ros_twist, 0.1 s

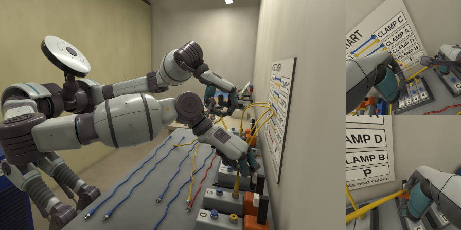R 1037 -262 127, 27 38 -89, 81 -58 0, 7, tips 24 39 134, 27 77 135, 9 54 92. L 960 -117 260, 8 2 -100, -99 -7 -8, 0, tips 25 -48 134, 28 -66 137, 9 -56 79. Base. Camera 1027 -892 433, -30 93 -22, 95 32 1

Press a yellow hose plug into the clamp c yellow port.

right_twist: {linear: {x: 0.000, y: 0.000, z: 0.000}, angular: {x: 0.00, y: 0.00, z: 0.00}}
right_gripper: {position: 0.004}
right_thumb: {thumb_x: 0.000, thumb_y: 0.031, thumb_z: 0.009}
right_index: {index_x: 0.003, index_y: -0.038, index_z: 0.004}
right_middle: {middle_x: 0.000, middle_y: 0.000, middle_z: 0.000}
left_twist: {linear: {x: -0.004, y: 0.001, z: -0.016}, angular: {x: 0.00, y: 0.00, z: 0.00}}
left_gripper: {position: 0.000}
left_thumb: {thumb_x: 0.000, thumb_y: 0.000, thumb_z: 0.000}
left_index: {index_x: 0.000, index_y: 0.000, index_z: 0.000}
left_middle: {middle_x: 0.000, middle_y: 0.000, middle_z: 0.000}
cmd_vel: {linear: {x: 0.000, y: 0.000}, angular: {z: 0.00}}
